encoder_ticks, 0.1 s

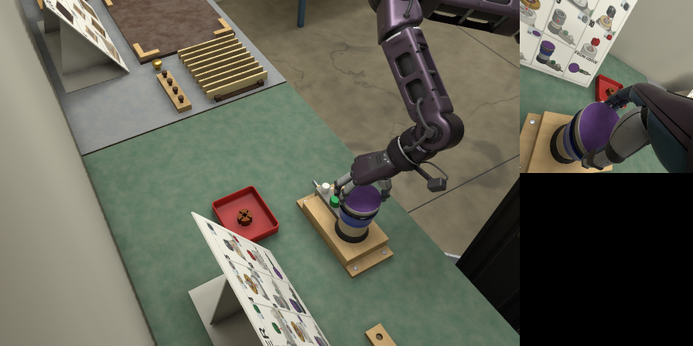R joints 105 44 -130 128 46 -79 124, 447 -185 159, -2 -2 -100, 87 -50 -1, 70, tips 12 -1 105, 20 81 105, 5 82 105, -9 36 47, -19 35 42. Torso joints 799. Base. Camera 871 156 861, -31 -55 -78, -87 49 0
3243,2551,565,3505,2576,1146,3458,70,12,-1,105,20,81,105,5,82,105,-9,36,47,-19,35,42,799,0,0,2048

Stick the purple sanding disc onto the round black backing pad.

3245,2552,567,3509,2578,1143,3459,56,13,18,105,19,72,106,5,73,105,-9,36,47,-18,35,42,799,0,0,2048
